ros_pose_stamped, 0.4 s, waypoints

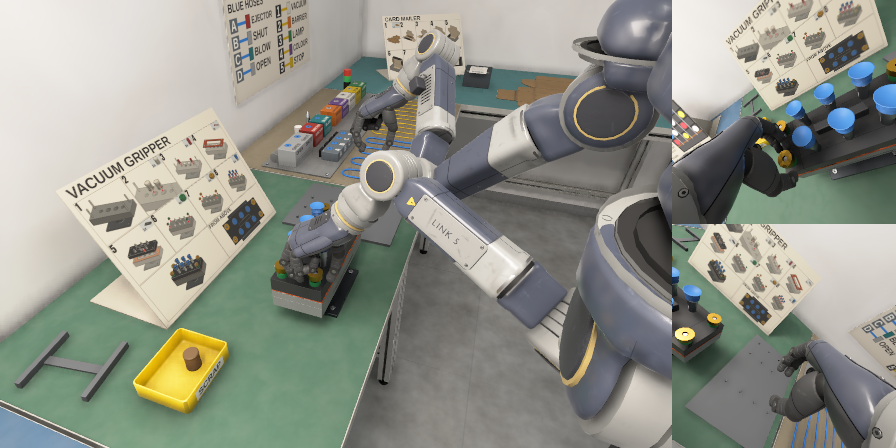R 467 -454 1003, 0 0 -100, 98 18 0, 37, tips 15 21 124, 24 73 125, 6 73 126, -10 41 66, -22 39 60. L 437 -80 931, 0 0 -100, -97 -24 0, 35, tips 15 -22 125, 24 -72 125, 6 -72 125, -10 -41 66, -21 -39 59. Base. Camera 194 401 1411, 32 -75 -57, -92 -40 0
right_pose: {position: {x: 0.4670, y: -0.4545, z: 1.0032}, orientation: {x: 0.642, y: 0.767, z: 0.001, w: 0.000}}
right_gripper: {position: 0.0365}
right_thumb: {thumb_x: 0.0151, thumb_y: 0.0212, thumb_z: 0.1242}
right_index: {index_x: 0.0237, index_y: 0.0726, index_z: 0.1254}
right_middle: {middle_x: 0.0062, middle_y: 0.0729, middle_z: 0.1256}
right_ring: {ring_x: -0.0102, ring_y: 0.0407, ring_z: 0.0658}
right_little: {little_x: -0.0215, little_y: 0.0388, little_z: 0.0597}
left_pose: {position: {x: 0.4373, y: -0.0801, z: 0.9315}, orientation: {x: 0.788, y: -0.615, z: 0.000, w: 0.002}}
left_gripper: {position: 0.0350}
left_thumb: {thumb_x: 0.0148, thumb_y: -0.0218, thumb_z: 0.1245}
left_index: {index_x: 0.0237, index_y: -0.0718, index_z: 0.1253}
left_middle: {middle_x: 0.0059, middle_y: -0.0717, middle_z: 0.1253}
left_ring: {ring_x: -0.0101, ring_y: -0.0405, ring_z: 0.0658}
left_little: {little_x: -0.0213, little_y: -0.0394, little_z: 0.0593}
base: {forward: 0.0000, left: 0.0000, turn_left: 0.000}

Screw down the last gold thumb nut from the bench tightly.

right_pose: {position: {x: 0.4679, y: -0.4542, z: 1.0030}, orientation: {x: 0.642, y: 0.767, z: 0.001, w: 0.000}}
right_gripper: {position: 0.0370}
right_thumb: {thumb_x: 0.0149, thumb_y: 0.0205, thumb_z: 0.1244}
right_index: {index_x: 0.0239, index_y: 0.0724, index_z: 0.1249}
right_middle: {middle_x: 0.0063, middle_y: 0.0729, middle_z: 0.1257}
right_ring: {ring_x: -0.0098, ring_y: 0.0407, ring_z: 0.0653}
right_little: {little_x: -0.0206, little_y: 0.0390, little_z: 0.0597}
left_pose: {position: {x: 0.4392, y: -0.0801, z: 0.9326}, orientation: {x: 0.967, y: -0.254, z: -0.001, w: -0.002}}
left_gripper: {position: 0.0351}
left_thumb: {thumb_x: 0.0146, thumb_y: -0.0220, thumb_z: 0.1245}
left_index: {index_x: 0.0236, index_y: -0.0714, index_z: 0.1253}
left_middle: {middle_x: 0.0059, middle_y: -0.0714, middle_z: 0.1253}
left_ring: {ring_x: -0.0101, ring_y: -0.0406, ring_z: 0.0653}
left_little: {little_x: -0.0206, little_y: -0.0390, little_z: 0.0594}
base: {forward: -0.0001, left: -0.0001, turn_left: 0.000}
